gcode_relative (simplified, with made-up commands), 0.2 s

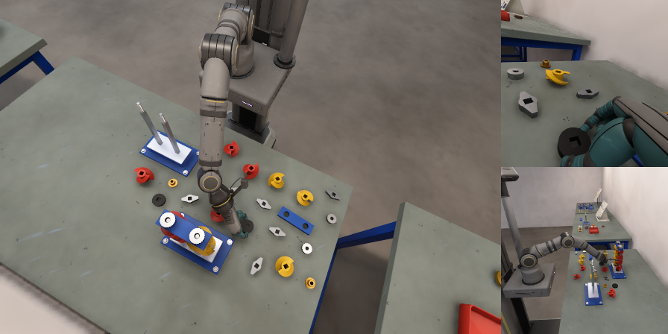R 574 309 772, -24 44 -87, 87 49 0, 23, tips 14 13 105, 13 61 105, 5 37 60. Base. Camera 707 327 1502, -41 -12 -90, -44 90 8

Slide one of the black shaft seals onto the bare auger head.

G91 G1 X-0.2 Y-2.8 Z17.7 A0.0 B0.0 C0.0 S7.8
M100 (thumb) 0.2 2.0 -0.1
M100 (index) 0.1 -1.0 0.5
M100 (middle) 0.0 0.1 -1.8
